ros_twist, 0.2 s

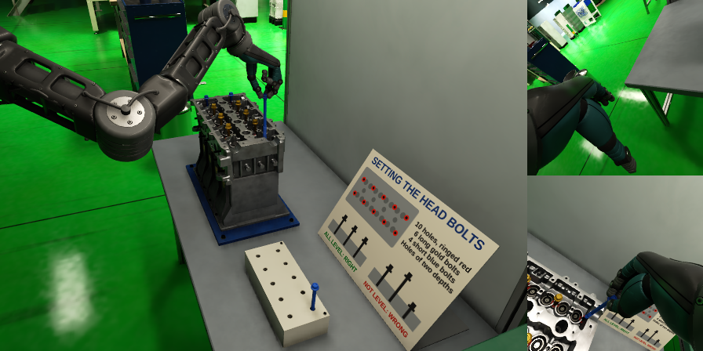R 483 -663 417, 1 -5 -100, 64 -76 5, 4, tips 15 38 124, 23 56 125, 6 59 125, -10 43 56. L 576 -4 163, 0 0 -100, -100 0 0, 96, tips 15 12 123, 21 -106 124, 4 -106 125, -13 -107 122. Camera -445 -968 782, 80 26 -54, 31 -95 0

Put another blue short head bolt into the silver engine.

right_twist: {linear: {x: -0.002, y: 0.004, z: -0.041}, angular: {x: 0.00, y: 0.00, z: 0.00}}
right_gripper: {position: 0.000}
right_thumb: {thumb_x: 0.000, thumb_y: 0.000, thumb_z: 0.000}
right_index: {index_x: 0.000, index_y: 0.000, index_z: 0.000}
right_middle: {middle_x: 0.000, middle_y: 0.000, middle_z: 0.000}
right_ring: {ring_x: 0.000, ring_y: 0.000, ring_z: 0.000}
left_twist: {linear: {x: 0.000, y: 0.000, z: 0.000}, angular: {x: 0.00, y: 0.00, z: 0.00}}
left_gripper: {position: 0.096}
left_thumb: {thumb_x: 0.000, thumb_y: 0.000, thumb_z: 0.000}
left_index: {index_x: 0.000, index_y: 0.000, index_z: 0.000}
left_middle: {middle_x: 0.000, middle_y: 0.000, middle_z: 0.000}
left_ring: {ring_x: 0.000, ring_y: 0.000, ring_z: 0.000}
